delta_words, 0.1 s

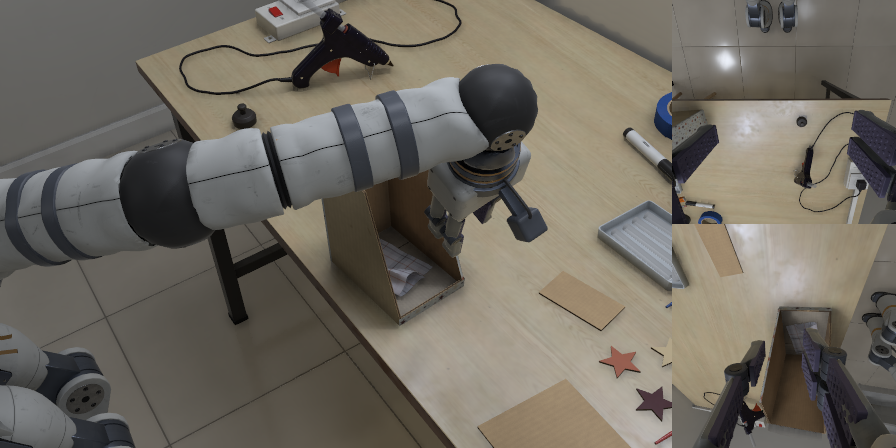R 80 585 633, -5 91 41, -85 18 -49, 38. L -332 380 969, 0 100 0, -51 0 86, 120. Camera 760, -7 67 74, 100 10 0

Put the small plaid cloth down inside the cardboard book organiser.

done
